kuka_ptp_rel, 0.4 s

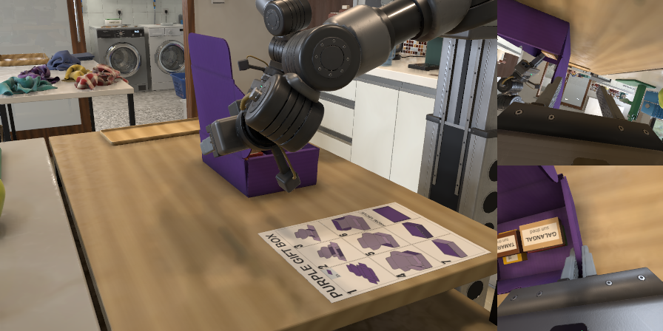R joints 89 5 -121 109 -66 -39 12, 501 -72 53, 47 2 -88, 5 -100 0, 9. L joints 76 28 -104 38 -33 70 45, 670 215 130, 0 -91 -42, 99 5 -11, 66. Torso joints 834. Base. Camera 939 903 351, -38 -86 -33, -91 41 0

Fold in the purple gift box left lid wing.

R: PTP_REL {A1 0.06, A2 0.23, A3 -0.03, A4 0.16, A5 0.14, A6 -0.05, A7 -0.13}
R: GRIP(0.0)
L: PTP_REL {A1 -2.85, A2 8.84, A3 9.24, A4 21.19, A5 -3.04, A6 -14.98, A7 0.76}
L: GRIP(86.5)
